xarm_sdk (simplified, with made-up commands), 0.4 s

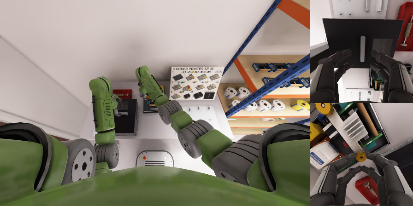R 578 76 114, 0 0 -100, -87 49 0, 19, tips 18 -17 147, 18 18 147, -18 6 146, -18 -5 146. L 408 253 197, 0 0 -100, 100 0 0, 46, tips 18 31 147, 18 -31 147, -18 -31 146, -18 31 147. Base. Head 0 60. Camera 99 2 827, 50 0 -87, 0 -100 0
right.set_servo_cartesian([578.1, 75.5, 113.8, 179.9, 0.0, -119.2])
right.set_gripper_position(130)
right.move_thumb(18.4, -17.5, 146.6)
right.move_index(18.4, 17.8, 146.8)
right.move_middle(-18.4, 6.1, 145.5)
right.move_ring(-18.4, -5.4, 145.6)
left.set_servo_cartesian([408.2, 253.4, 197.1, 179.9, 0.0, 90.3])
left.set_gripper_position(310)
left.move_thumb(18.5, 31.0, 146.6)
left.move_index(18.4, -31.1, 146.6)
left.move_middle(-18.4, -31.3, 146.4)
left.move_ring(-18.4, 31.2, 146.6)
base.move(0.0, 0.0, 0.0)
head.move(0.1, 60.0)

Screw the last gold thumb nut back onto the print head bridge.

right.set_servo_cartesian([583.5, 72.4, 113.9, 180.2, -0.1, -136.5])
right.set_gripper_position(30)
right.move_thumb(18.5, -9.8, 143.8)
right.move_index(18.4, 3.3, 142.0)
right.move_middle(-18.4, -4.0, 141.0)
right.move_ring(-18.4, 5.3, 140.7)
left.set_servo_cartesian([408.5, 253.2, 197.0, 179.9, 0.0, 90.2])
left.set_gripper_position(312)
left.move_thumb(18.5, 30.3, 146.5)
left.move_index(18.4, -30.6, 146.0)
left.move_middle(-18.4, -31.6, 146.4)
left.move_ring(-18.4, 31.6, 146.5)
base.move(-0.1, 0.1, 0.0)
